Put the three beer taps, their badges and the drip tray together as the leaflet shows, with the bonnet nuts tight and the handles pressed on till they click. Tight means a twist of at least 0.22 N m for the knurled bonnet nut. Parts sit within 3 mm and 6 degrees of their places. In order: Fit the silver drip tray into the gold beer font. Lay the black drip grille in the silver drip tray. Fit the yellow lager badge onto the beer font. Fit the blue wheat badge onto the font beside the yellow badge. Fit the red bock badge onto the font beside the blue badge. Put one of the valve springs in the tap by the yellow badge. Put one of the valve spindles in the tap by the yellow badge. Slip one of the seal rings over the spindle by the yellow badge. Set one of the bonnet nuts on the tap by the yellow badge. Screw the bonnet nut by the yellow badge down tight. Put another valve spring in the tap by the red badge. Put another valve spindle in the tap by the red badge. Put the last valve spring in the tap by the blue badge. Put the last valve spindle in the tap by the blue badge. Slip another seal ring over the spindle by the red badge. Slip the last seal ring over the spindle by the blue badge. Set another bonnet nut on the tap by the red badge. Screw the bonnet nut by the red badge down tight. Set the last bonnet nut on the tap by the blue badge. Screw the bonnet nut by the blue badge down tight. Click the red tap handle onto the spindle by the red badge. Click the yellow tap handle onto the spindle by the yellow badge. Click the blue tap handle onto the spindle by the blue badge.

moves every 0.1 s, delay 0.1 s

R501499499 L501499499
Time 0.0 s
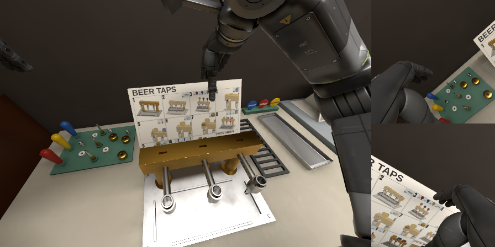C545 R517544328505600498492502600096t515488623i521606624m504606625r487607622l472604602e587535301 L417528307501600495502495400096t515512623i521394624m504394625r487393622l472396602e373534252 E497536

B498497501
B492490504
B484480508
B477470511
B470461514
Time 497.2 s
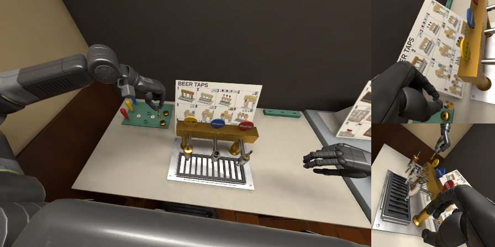C553 R605604281468592522417461540026t515526624i524567626m507568626r490540566l479539560e630561192 L478590341495600498414495449000t516464624i516445626m506455565r489458558l478458552e383547295 E507552

L524492470499511500500
L524493471500511500500
L525495474500511500500t500493497i502508497
L527497476500511500500e518493518
L529499481499508499500
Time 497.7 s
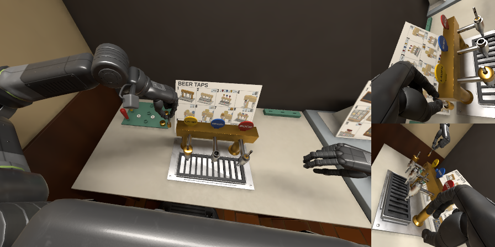C553 R605604281468592522417461540026t515526624i524567626m507568626r490540566l479539560e630561192 L491586325495600498406495467000t516464624i516446626m506455565r489458558l478458552e389545301 E507552

L531500484499506499500
L534500486500504499500
L535501486500504499500
L536501487500503498500e534494521
L536502486500503498500
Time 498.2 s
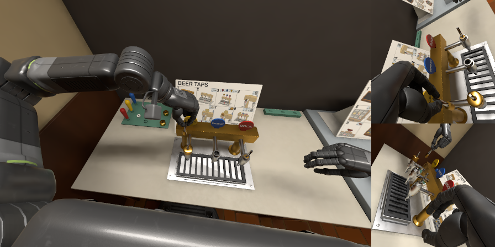C553 R605603281468592522417461540026t515526624i524567626m507568626r490540566l479539560e630561192 L508586316495600498403495477000t515464624i517446626m506455565r489458558l478458552e402542311 E507552

L535501484
L534503481
L532504480500501499500
L530507480
L525511482
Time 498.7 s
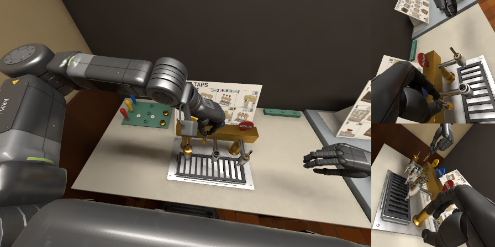C553 R604604281468592522417461540026t515526624i524567626m507568626r490540566l479539560e629561192 L525588307497600498402497480000t515464624i517446626m506455565r489458558l478458552e420540320 E507552

L519513486
L512513491e520503504
L508511494
L503507497
hold
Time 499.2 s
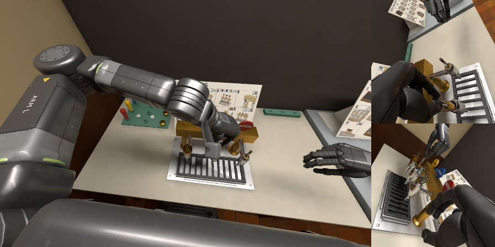C553 R604604281468592522417461540026t515526624i524567626m507568626r490540566l479539560e629561192 L534594301497600498402497481000t515464624i517446626m506455565r489458558l478458552e432542323 E507552

Lt502492499i500507498
hold
hold
hold
L499500501501500499500
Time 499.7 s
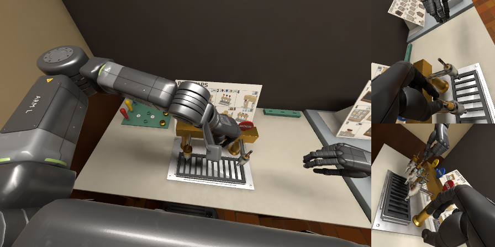C553 R604604281468592522417461540026t515526624i524567626m507568626r490540566l479539560e629561192 L535594300497600498402497481000t516463625i516445626m506455565r489458558l478458552e433542323 E507552

L499500501501500497500
L498500501501500497500
L498500501501500497500
L498499502502500497500
L499499501501500497500t500493497i501509497
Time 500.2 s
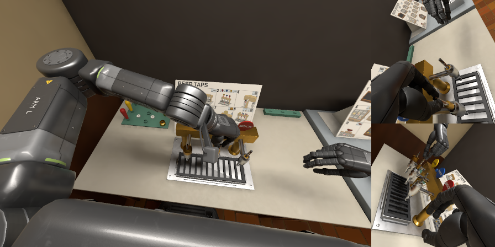C553 R604604281468592522417461540026t515526624i524567626m507568626r490540566l479539560e629561192 L535595301501600500402501481000t516463625i516445626m506455565r489458558l478458552e431544323 E507552

L499499501
hold
hold
hold
L498501500
